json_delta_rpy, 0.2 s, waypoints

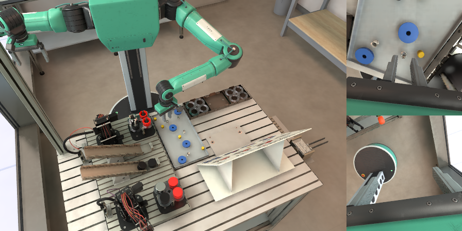R 295 -449 1169, -1 -1 -100, 0 -100 1, 110. L 502 115 851, 0 0 -100, 44 -90 0, 26. Base. Camera 1331 -14 1926, -61 12 -78, 21 98 -1

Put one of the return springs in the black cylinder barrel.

{"right": {"position": {"x": 0.3, "y": 0.1, "z": -0.1}, "rotation": {"roll": 0.5, "pitch": -0.5, "yaw": 0.0}}, "left": {"position": {"x": 0.5, "y": 2.2, "z": -8.7}, "rotation": {"roll": 0.1, "pitch": 0.0, "yaw": -0.2}}}
